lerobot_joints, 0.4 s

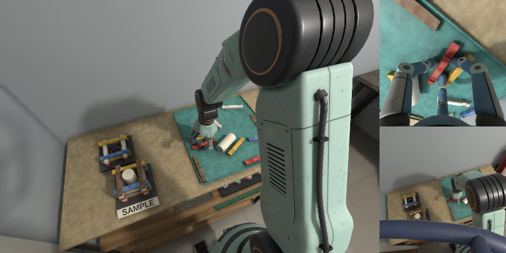R joints 4 22 120 1 31 -6, 404 -26 917, 0 0 -100, 100 3 0, 34, tips 0 -25 147, 21 12 147, -22 13 146. Torso joints 287. Base. Head -22 51. Camera 43 182 1533, 59 -23 -77, -37 -93 0
{"j1.pos": 3.6, "j2.pos": 21.7, "j3.pos": 119.7, "j4.pos": 0.9, "j5.pos": 31.4, "j6.pos": -6.1, "grip.pos": 24, "thumb_x.pos": 0.0, "thumb_y.pos": -24.7, "thumb_z.pos": 146.9, "index_x.pos": 21.5, "index_y.pos": 12.5, "index_z.pos": 146.6, "middle_x.pos": -21.7, "middle_y.pos": 12.6, "middle_z.pos": 146.2, "t1.pos": 287.0, "forward.pos": 0.0, "left.pos": 0.0, "turn_left.pos": 0.0, "pan.pos": -21.7, "tilt.pos": 50.8}

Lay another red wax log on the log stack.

{"j1.pos": 3.6, "j2.pos": 21.6, "j3.pos": 120.4, "j4.pos": 0.9, "j5.pos": 30.7, "j6.pos": -6.2, "grip.pos": 20, "thumb_x.pos": 0.0, "thumb_y.pos": -18.7, "thumb_z.pos": 146.9, "index_x.pos": 17.5, "index_y.pos": 9.5, "index_z.pos": 146.6, "middle_x.pos": -18.7, "middle_y.pos": 10.6, "middle_z.pos": 147.2, "t1.pos": 287.1, "forward.pos": -0.2, "left.pos": 0.1, "turn_left.pos": 0.0, "pan.pos": -21.6, "tilt.pos": 50.7}
